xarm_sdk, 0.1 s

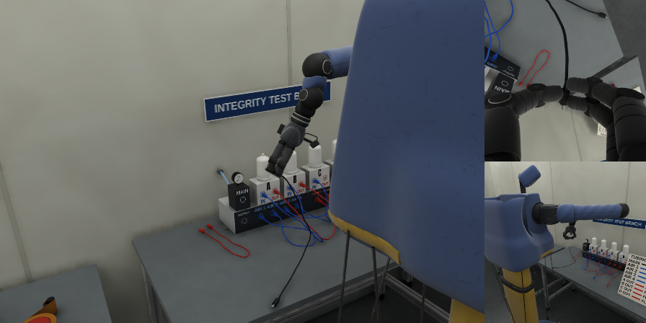R 571 -24 346, 23 40 -89, -62 76 18, 4, tips 0 -15 159, 15 11 159, -15 14 161. Base. Camera -361 719 799, 79 -52 -32, -57 -82 -6
arm.set_servo_cartesian([570.9, -23.7, 345.9, 168.4, 24.6, -145.9])
arm.set_gripper_position(24)
arm.move_thumb(0.0, -14.7, 158.7)
arm.move_index(15.2, 10.6, 159.0)
arm.move_middle(-15.2, 13.7, 160.6)
base.move(0.0, 0.0, 0.0)

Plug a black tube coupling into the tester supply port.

arm.set_servo_cartesian([614.9, -43.6, 286.7, 172.9, 15.6, -160.9])
arm.set_gripper_position(0)
arm.move_thumb(0.0, 3.9, 146.2)
arm.move_index(15.2, -2.6, 151.0)
arm.move_middle(-15.2, -3.7, 150.8)
